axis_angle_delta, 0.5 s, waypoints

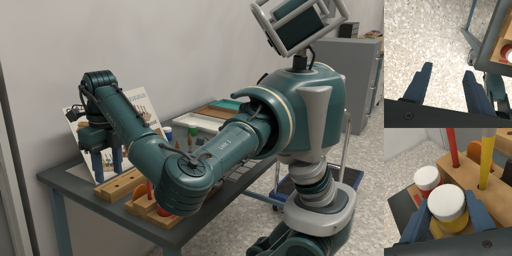R 293 206 72, 40 77 -50, 89 -46 1, 47. L 289 481 245, 0 0 -100, 1 -100 0, 44. Base. Camera -287 925 614, 56 -75 -35, -80 -60 -1

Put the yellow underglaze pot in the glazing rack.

right position: 0.2 0.3 -0.1; rotation: 0.40 -0.52 0.75 0.1; gripper: 4.2
left position: 0.0 0.0 0.0
base: 0.0 0.0 0.0
